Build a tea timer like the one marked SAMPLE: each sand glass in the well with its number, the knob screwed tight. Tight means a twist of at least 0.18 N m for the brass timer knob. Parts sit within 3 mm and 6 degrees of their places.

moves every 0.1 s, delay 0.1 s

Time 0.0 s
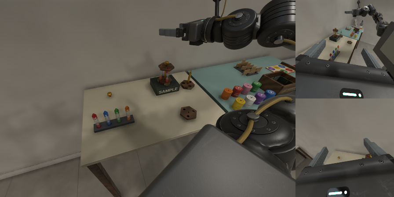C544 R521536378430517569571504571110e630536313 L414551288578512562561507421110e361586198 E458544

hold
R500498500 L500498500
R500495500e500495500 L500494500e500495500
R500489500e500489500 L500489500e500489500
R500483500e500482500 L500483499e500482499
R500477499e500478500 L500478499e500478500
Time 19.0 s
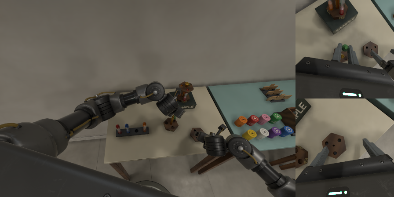C551 R584678319527583548587500451105e619625240 L543655349539583541572501430019e453610322 E515551

hold
hold
L499504500500499500500
L499509500
L499516500499499500500
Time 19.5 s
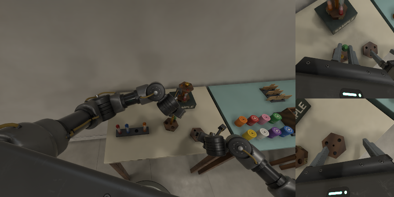C551 R584678319527583548587500451105e619625240 L543655349539583541572501430019e453610322 E515551

L499519500
L499518499
L499515499
L500511500
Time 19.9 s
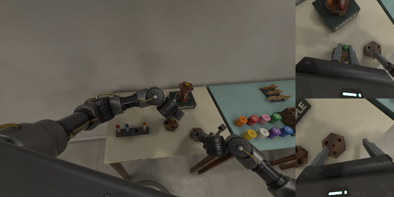C551 R584678319527583548587500451105e619625240 L543663349538583540573500431019e451612321 E515551

L500508500
L500506500
L500506500
hold
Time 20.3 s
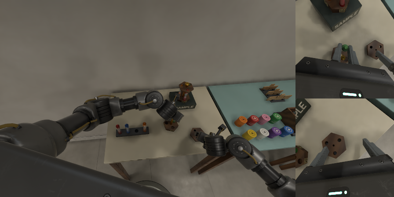C551 R584678319527583548587500451105e619625240 L543666349538583541573500431019e450612321 E515551

hold
hold
L500500499500500500514
L500500500500500500508
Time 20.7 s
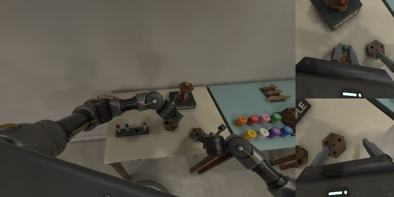C551 R584678319527583548587500451105e619625240 L543666349538583541573500431019e450612321 E515551

hold
L500500500
hold
hold
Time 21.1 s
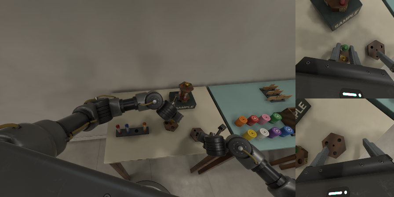C551 R584678319527583548587500451105e619625240 L543667349538583541573500431027e450612321 E515551

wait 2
L500495500
L499488500
L499476500
L496468499500501500509e505497501
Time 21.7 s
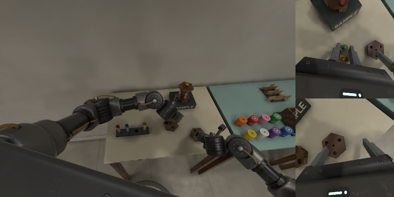C551 R584678319527583548587500451105e619625240 L543665349538583541572500431027e450612321 E515551

L481471494500506500500
L462483488500511500500
L447495484500515500500
L442501481499516500500
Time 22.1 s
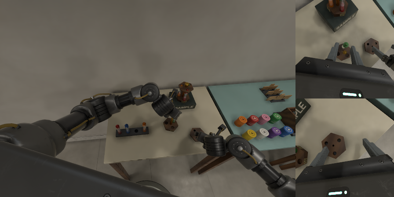C551 R583678319527583548587500451105e618625241 L533655346542583537566500425036e439612322 E515551

L440505480499517500500
L441506480500517500500
L442506480500518501500e431498482
L443505480500517501500
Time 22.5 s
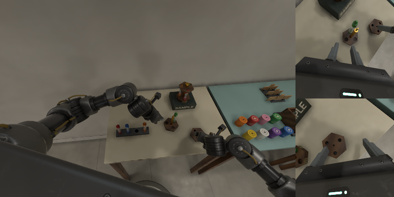C551 R584678319527583548587500451105e619625241 L515656340549583529551500414036e421612319 E515551

L448504483499516500500
L457504485499513500500
L469503490499509500500
L481502493500506500500
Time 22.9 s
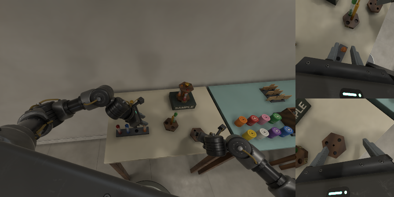C551 R584678319527583548587500451105e619625241 L496658333553583518532500405036e399610312 E515551

L492501497
L497501498
hold
hold
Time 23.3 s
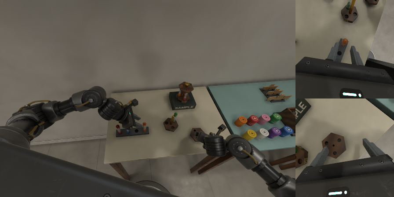C551 R584678319527583548587500451105e619625241 L490658331554583515527500404036e393608309 E515551

hold
L503504501
L507509502
L512517503
L514521504
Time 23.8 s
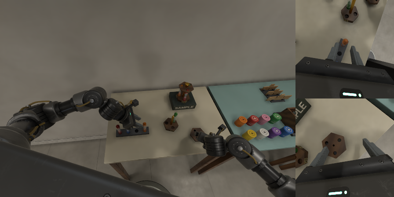C551 R584678319527583548587500451105e619625241 L491660332554583515527500404036e394609309 E515551

L513520503
L510514502500500500479
L506508501
hold
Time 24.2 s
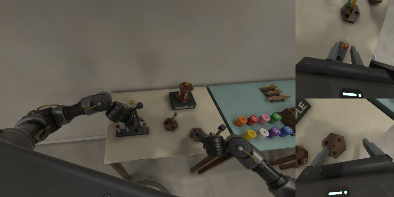C551 R584678319527583548587500451105e619625241 L496667333554583515527500404026e399614308 E515551

L501501500
hold
hold
hold
hold
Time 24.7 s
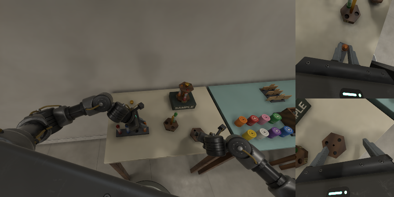C551 R584678319527583548587500451105e619625241 L497668333554583515527500404019e399614308 E515551

L500497500
L500492500
L500485500
L501480500
L508474503500498500500
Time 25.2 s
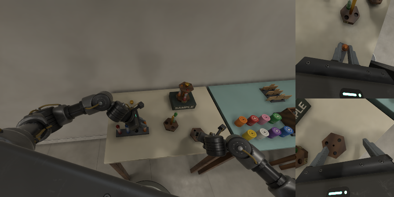C551 R584678319527583548587500451105e619625241 L497664333554583515527500404019e399612310 E515551

L519472507500497500500
L535480512500495500500
L548491517499493500500
L555498519499492500500
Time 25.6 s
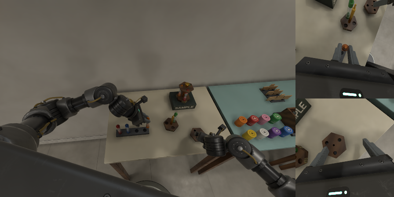C551 R584678319527583548587500451105e619625241 L503656336553583517531500405019e406610316 E515551

L555499519500491500500
L548499516501492500500
L540499513501493500500
L527499510
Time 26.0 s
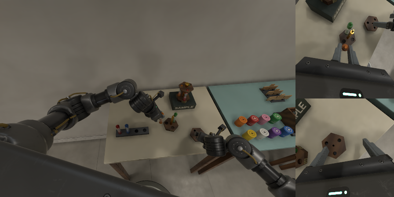C551 R583678319527583548587500451105e619625241 L523655342551583522540499409019e427611322 E515551

L517500506500497500500
L508501503
hold
hold
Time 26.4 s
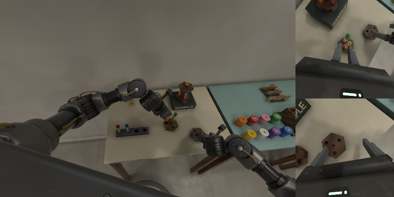C551 R584678319527583548587500451105e619625241 L531655345550583524544499410019e436610323 E515551

hold
L499503500
L499508500501500500500
L499515500
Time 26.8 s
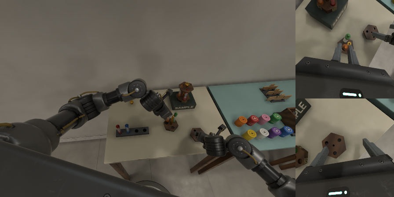C551 R584678319527583548587500451105e619625241 L531656346550583524545499411019e436611323 E515551

L499519499
L499518500
L499514500
L500511500
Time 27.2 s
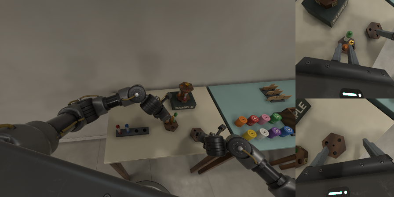C551 R584678319527583548587500451105e619625241 L531662345550583525545500410019e434613320 E515551

L500509500
L500506500
L500505499
hold
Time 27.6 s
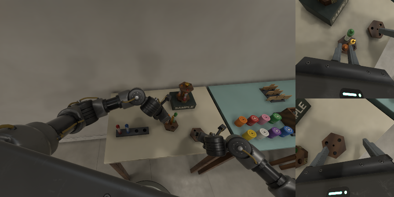C551 R584678319527583548587500451105e619625241 L531666346550583525545500410019e433615319 E515551

hold
hold
L500500500500500500515
L500500500500500500508
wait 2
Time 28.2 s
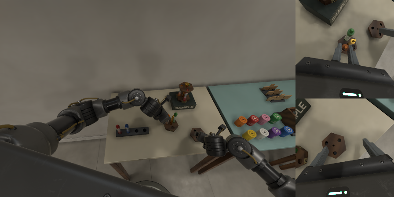C551 R584678319527583548587500451105e619625241 L531666345550583525545500411020e433615319 E515551

hold
hold
L500495500
L499488500
L499476500e504493507
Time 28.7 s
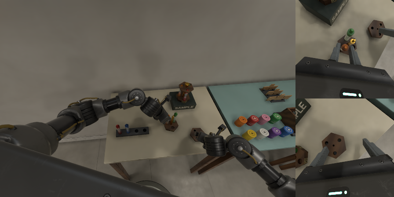C551 R584678319527583548587500451105e619625241 L531665345550583525545500410027e433615319 E515551

L496468499500499500509
L481468495500496500500
L463475491500493501500e474485510
L447484487500491501500e457478511
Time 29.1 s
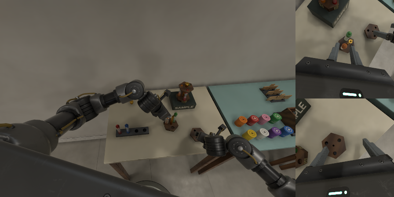C551 R583678319527583548587500451105e618625240 L527655344549583527547500412036e433612322 E515551

L441489485500489501500e450469514
L438496483499488500500e447470507
L439498483499488500500e449477499
L439501483499489501500e449480494
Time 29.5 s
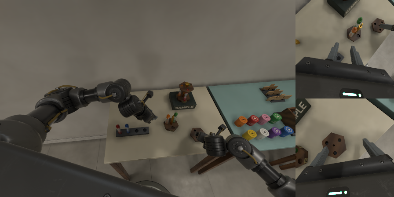C551 R584678319527583548587500451105e619625240 L506651339545583534559501419036e416602325 E515551

L439503484499489501500e449483488
L438507484499488501500e447488480
L438510484499488500500
L440511483499488500500
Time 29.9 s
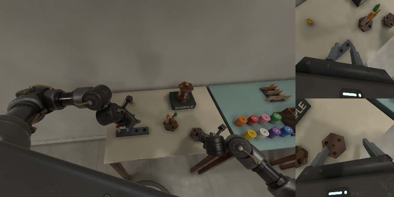C551 R584678319527583548587500451105e619625240 L483652333539583539571500429036e397596321 E515551

L442512483499489500500
L449511485500490500500
L456510488500492501500
L469507492500494500500
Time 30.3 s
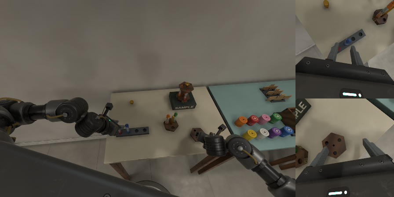C551 R584678319527583548587500451105e619625241 L462656327533584544580500440036e375595304 E515551

L481504495500496500500
L491502498
hold
hold
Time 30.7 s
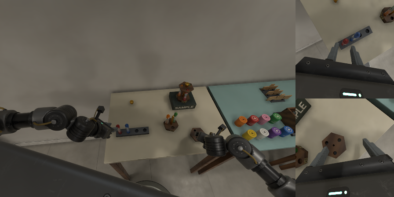C551 R584678319527583548587500451105e619625241 L455658325531584545583500444036e367593295 E515551

hold
L500500499
L501503500
L504507502
L507513506
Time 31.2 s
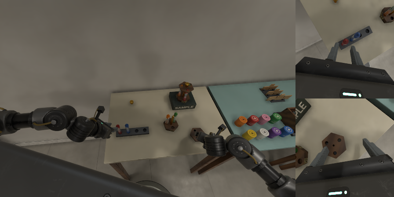C551 R584678319527583548587500451105e619625241 L455658325531584545583500444036e366593294 E515551

L509519510
L509521511
L507518509
L504511506501500500479
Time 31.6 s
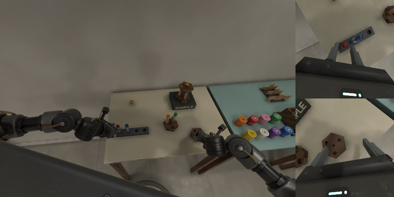C551 R584678319527583548587500451105e619625240 L458665328531584545583500444036e369598293 E515551

L502506503
hold
hold
hold
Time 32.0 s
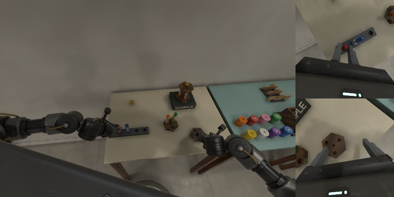C551 R584678319527583548587500451105e619625241 L459668330531584546583500444019e370601292 E515551

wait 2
L500496500
L500490500
L501483500
L502479499
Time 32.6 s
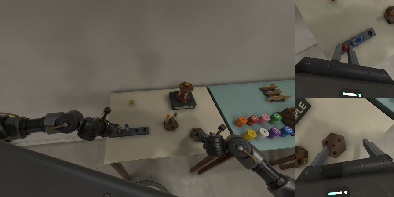C551 R584678319527583548587500451105e619625241 L459666330531583546583500444019e370600293 E515551

L510476493499499500500
L518475488
L521481488e539493550
L517491492500499501500e538492544
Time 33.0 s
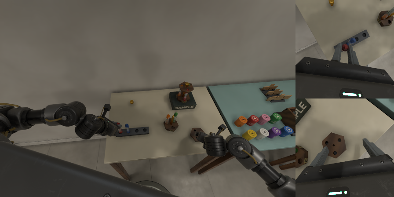C551 R584678319527583548587500451105e619625241 L463657327531583545583499444019e375597302 E515551

L514499493e537492538
L513501493500498500500e540490538
L514502491e548486542
L515501492e558479545
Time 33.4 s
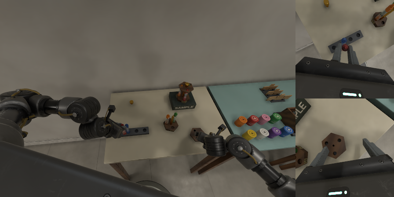C551 R584678319527583548587500451105e619625241 L468655324530583546584500445019e389594317 E515551

L519502489499500500500e578467551
R501500500 L516501492499499501500e599453554
L515501495e621440546
L515499500500498502500e630439528
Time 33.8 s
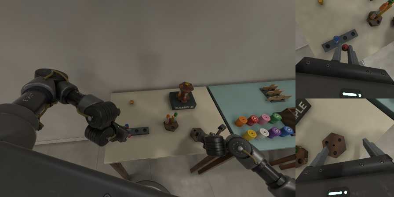C551 R584678319527583548587500451105e619625241 L475656320531583546584498446019e415584335 E515551

L517499502e622449506
Re499502498 L519499500500497502500e603464493
L520500499e574479485
Re502496501 L526500500500498500500e547484488
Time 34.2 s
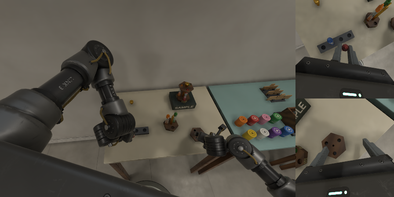C551 R583678318527583548587500451105e618626240 L481655320529584547585500447019e458564341 E515551

L538501506500497500500e518486495
L551500513500497500500
L558500517499496500500
L560499518499497499500
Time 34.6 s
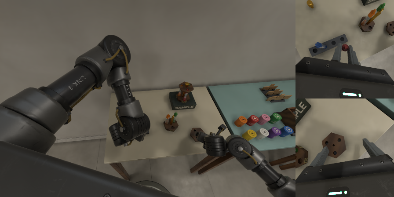C551 R584678319527583548587500451105e619625240 L494655322526583548587501451019e471559338 E515551

L559499519500497499500
L559499519500497499500e519496493
L558499519500497500500e525496490
L555499518500497500500
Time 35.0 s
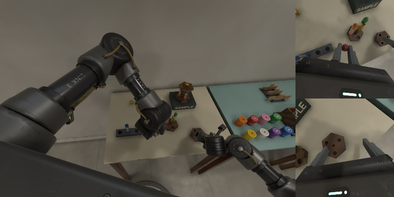C551 R584678319527583548587500451105e619625240 L517655329524584549589500455019e474558337 E515551

L549499516500497500500e519508490
L538499513e511514492
L526500509500498499500e506512496
L515500506
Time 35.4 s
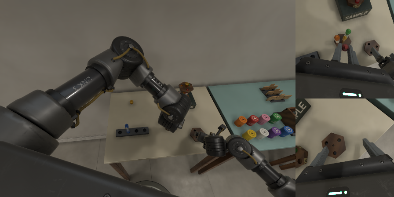C551 R583678319527583548587500451105e618625240 L535655336522584550591501459019e482560333 E515551

hold
hold
hold
L499504500
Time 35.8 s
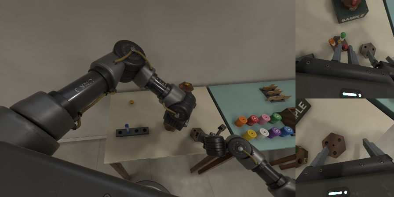C551 R584678319527583548587500451105e619625240 L540655337522584550591500460019e483561332 E515551

L499509500
L499516501
L500520500
L499519500
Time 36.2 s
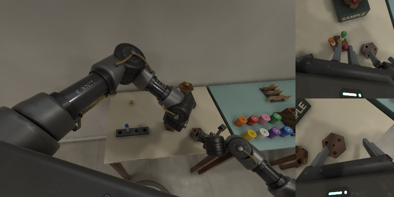C551 R584678319527583548587500451105e619625240 L540660337522584550592500460019e483565332 E515551

L500515500501501500500e497517498
L499511500e495516499
L500509500500500500500e494515500
L500507499e496511499
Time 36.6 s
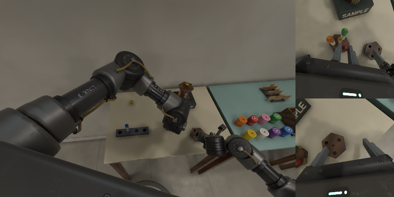C551 R584678319527583548587500451105e619625240 L539665337522583551591501459019e482570331 E515551

L500506500
hold
hold
hold
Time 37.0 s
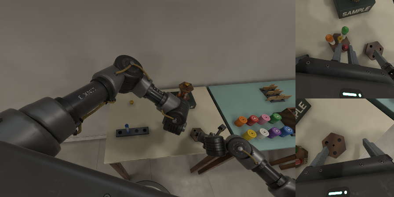C551 R584678319527583548587500451105e619625241 L539667337522584550591500459019e481573331 E515551

L500500500500500500514
L500500500500500500508
hold
hold
hold
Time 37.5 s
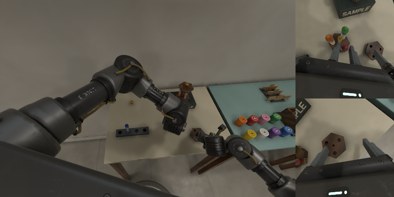C551 R584678319527583548587500451105e619625240 L540667337522584550591500459027e481573331 E515551

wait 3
R495500501 L499495500
R490499503 L499489500
R481498505 L500477501
R475498507 L497470502499499500515
R476498506501499499500 L486472511497494500500
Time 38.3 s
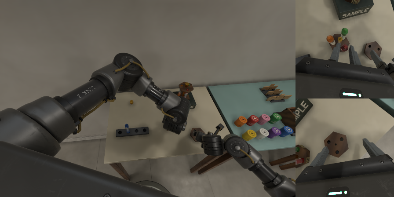C551 R580678320527583548587500451105e615627241 L539663337522584550591500459027e481570332 E515551

R483498505 L471483520493489500500
R492499503 L461495529491484499500
L457503531490483499500
R498500500 L457507532490483499500e458498514
